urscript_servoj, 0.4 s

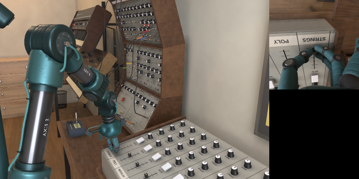R joints -40 13 126 2 30 -51, 373 289 176, 17 11 -98, -2 99 11, 4, tips 0 -12 143, 35 97 134, 12 9 145, -12 10 145, -35 98 133. Camera 68 -643 708, 39 89 -26, 92 -40 0
servoj([-0.7066, 0.2226, 2.1985, 0.0322, 0.5153, -0.8917])
rq_move(248)
set_thumb([0.000, -0.012, 0.143])
set_index([0.035, 0.097, 0.134])
set_middle([0.012, 0.009, 0.145])
set_ring([-0.012, 0.010, 0.145])
set_little([-0.035, 0.098, 0.133])

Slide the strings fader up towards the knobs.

servoj([-0.6727, 0.2455, 2.1492, 0.0241, 0.5404, -0.9216])
rq_move(255)
set_thumb([0.000, -0.004, 0.140])
set_index([0.035, 0.087, 0.140])
set_middle([0.012, 0.005, 0.144])
set_ring([-0.012, 0.006, 0.144])
set_little([-0.035, 0.087, 0.140])
